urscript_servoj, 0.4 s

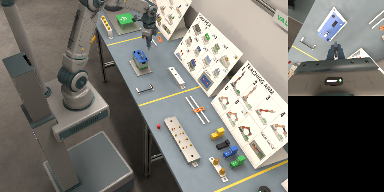R joints -15 23 -11 102 4 55 58, 552 54 173, 1 -1 -100, 82 57 0, 9. Torso joints 526. Base. Camera -222 -993 1160, 39 55 -74, 82 -58 0
servoj([-0.2636, 0.4000, -0.1870, 1.7723, 0.0708, 0.9646, 1.0108])
rq_move(234)
set_torso([0.526])
set_base([0.000, 0.000, 0.0000])

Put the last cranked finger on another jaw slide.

servoj([-0.4618, 0.3720, -0.3083, 1.8611, 0.1211, 0.9316, 1.7520])
rq_move(254)
set_base([0.000, 0.000, 0.0001])
